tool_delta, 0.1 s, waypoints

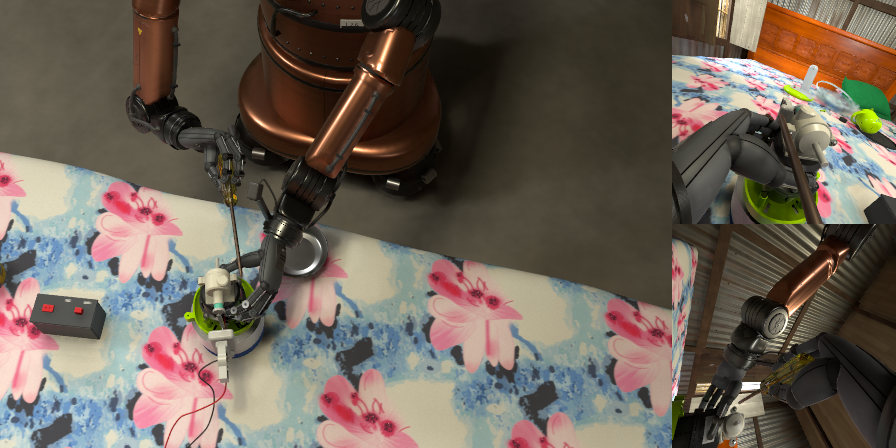R -162 1093 627, 30 17 -94, 77 -62 13, 13, tips 6 26 103, 18 49 104, 5 54 105, -10 47 102. L -163 1136 454, -87 35 -35, -37 1 93, 56, tips 13 -3 106, 18 -71 105, 3 -72 105, -11 -76 102. Camera 1273, 1 89 45, 100 -1 0

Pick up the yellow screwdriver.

R503500487500500500487t514538480i499480489m499483491r500501500 L500500500500500500485t503458491i500526495m500513497r500507500
